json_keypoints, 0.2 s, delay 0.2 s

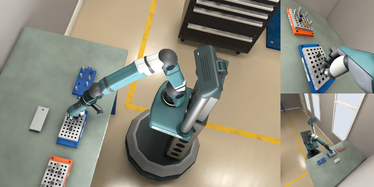R 494 355 936, 0 0 -100, 79 62 0, 8, tips 15 35 124, 24 57 125, 7 58 125. Base. Camera 111 931 2451, 7 -48 -87, -94 -33 10
{"arm": {"points": [493.0, 355.2, 1056.1, 482.6, 346.7, 936.0, 504.5, 363.8, 936.1], "thumb": [15.0, 34.8, 123.7], "index": [24.1, 57.3, 125.3], "middle": [6.7, 58.0, 125.2]}, "base": [0.0, 0.0, 0.000]}

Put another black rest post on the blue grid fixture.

{"arm": {"points": [491.3, 357.3, 1049.4, 483.8, 351.8, 929.3, 499.5, 364.1, 929.4], "thumb": [15.8, 39.5, 122.5], "index": [23.5, 54.6, 124.4], "middle": [6.5, 55.5, 124.1]}}
